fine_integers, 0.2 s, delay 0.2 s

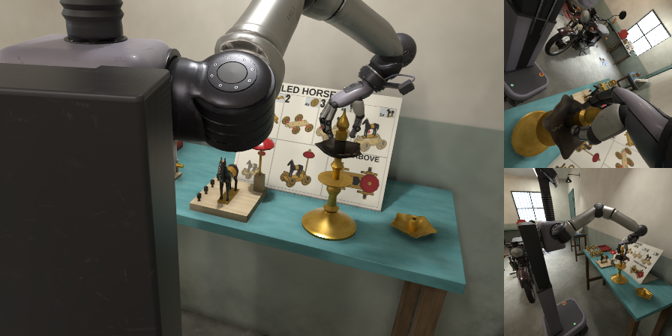R 431 -360 241, 0 -1 -100, -10 99 -1, 35, tips 12 15 104, 18 63 105, 3 63 105, -11 63 102. Base. Camera -431 -215 566, 90 5 -44, 7 -100 4
43086,-36043,24144,1626,-31352,98,3541,1249,1521,10430,1800,6341,10519,306,6304,10503,-1051,6270,10166,0,0,0

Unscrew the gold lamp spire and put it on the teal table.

43157,-35811,24277,-15390,-27396,56,3549,1221,1542,10431,1733,6341,10558,308,6248,10500,-1048,6263,10161,-7,-2,-5
